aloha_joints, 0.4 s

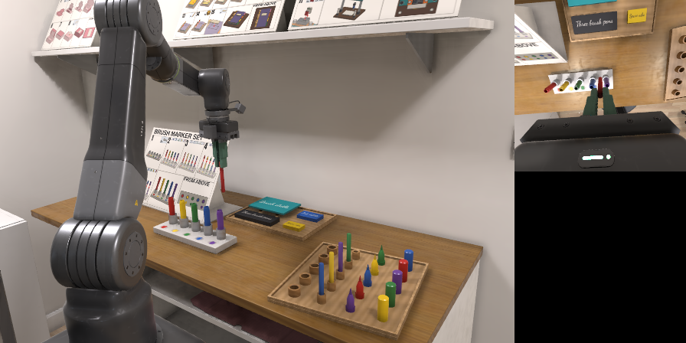R joints -29 35 71 0 75 29, 564 203 234, 0 0 -100, 0 -100 0, 9. Torso joints 480. Base. Camera -267 -615 529, 74 61 -27, 63 -78 -4
[-0.504, 0.608, 1.231, -0.002, 1.306, 0.502, 0.08, 0.480, 0.000, 0.000, 0.000]

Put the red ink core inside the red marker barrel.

[-0.673, 0.668, 1.137, 0.004, 1.338, 0.669, 0.06, 0.480, 0.000, 0.000, 0.000]
